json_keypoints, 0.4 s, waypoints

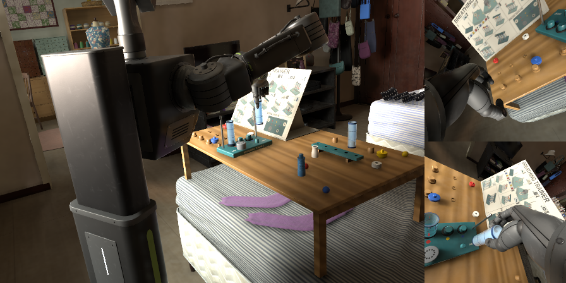R 585 -79 392, 0 -1 -100, 92 40 0, 21, tips 13 22 104, 21 55 105, 5 56 105, -9 36 47, -18 35 43. L 541 277 351, 0 0 -100, -94 34 0, 24, tips 13 -14 90, 13 -64 91, 5 -37 62, -8 -34 56, -18 -33 50. Base. Camera -618 -662 698, 79 53 -31, 53 -84 -10
{"right": {"points": [585.4, -78.1, 511.7, 566.3, -87.2, 391.8, 604.1, -70.9, 391.6], "thumb": [13.2, 21.8, 104.4], "index": [20.6, 54.8, 105.3], "middle": [5.3, 56.4, 105.1], "ring": [-8.6, 35.7, 47.0], "little": [-18.4, 35.2, 42.6]}, "left": {"points": [541.3, 276.5, 471.3, 520.5, 284.0, 351.3, 561.7, 269.2, 351.2], "thumb": [13.2, -14.1, 90.5], "index": [13.4, -64.1, 91.4], "middle": [5.2, -36.9, 61.9], "ring": [-8.2, -33.8, 55.5], "little": [-18.1, -32.7, 50.1]}, "base": [0.0, 0.0, 0.000]}

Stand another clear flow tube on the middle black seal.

{"right": {"points": [552.1, -7.3, 486.1, 540.2, -13.4, 366.1, 563.6, -1.7, 366.1], "thumb": [15.3, 43.5, 97.5], "index": [18.4, 43.1, 101.5], "middle": [5.1, 45.6, 101.1], "ring": [-9.0, 35.9, 46.6], "little": [-18.1, 35.5, 42.7]}, "left": {"points": [541.2, 277.0, 471.0, 520.4, 284.5, 351.1, 561.7, 269.6, 351.0], "thumb": [13.2, -13.6, 90.5], "index": [13.1, -64.1, 91.3], "ring": [-8.2, -33.8, 55.6], "little": [-18.0, -32.7, 50.2]}}
